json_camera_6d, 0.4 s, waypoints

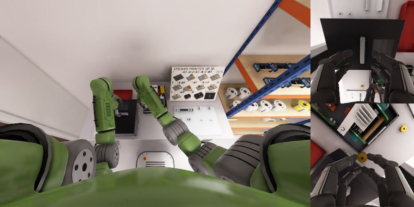R -77 14 778, 0 50 87, 75 58 -33, 19, tips 18 -18 146, 18 18 147, -18 5 146, -18 -7 146. L -253 45 708, 0 50 87, 0 -87 50, 46, tips 18 31 147, 18 -31 146, -18 -31 147, -18 31 146. Base. Head 0 60. Camera 825, 0 -50 -87
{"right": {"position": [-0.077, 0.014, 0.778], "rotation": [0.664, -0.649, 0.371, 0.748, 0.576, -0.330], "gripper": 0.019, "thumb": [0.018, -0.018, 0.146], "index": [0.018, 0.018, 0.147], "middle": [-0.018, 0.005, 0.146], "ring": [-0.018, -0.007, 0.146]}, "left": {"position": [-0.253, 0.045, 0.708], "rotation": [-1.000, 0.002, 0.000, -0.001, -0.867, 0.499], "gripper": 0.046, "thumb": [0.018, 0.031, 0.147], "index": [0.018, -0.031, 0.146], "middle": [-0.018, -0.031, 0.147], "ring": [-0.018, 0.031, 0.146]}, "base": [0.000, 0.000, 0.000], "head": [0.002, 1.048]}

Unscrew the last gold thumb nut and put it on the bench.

{"right": {"position": [-0.082, 0.044, 0.783], "rotation": [0.854, -0.453, 0.256, 0.521, 0.741, -0.424], "gripper": 0.005, "thumb": [0.018, -0.011, 0.144], "index": [0.020, 0.007, 0.143], "middle": [-0.018, -0.003, 0.142], "ring": [-0.018, 0.002, 0.142]}, "left": {"position": [-0.253, 0.045, 0.708], "rotation": [-1.000, 0.002, 0.000, -0.002, -0.868, 0.496], "gripper": 0.046, "thumb": [0.018, 0.031, 0.147], "index": [0.018, -0.032, 0.146], "middle": [-0.018, -0.032, 0.146], "ring": [-0.018, 0.031, 0.146]}, "base": [0.000, 0.000, 0.000], "head": [0.001, 1.048]}
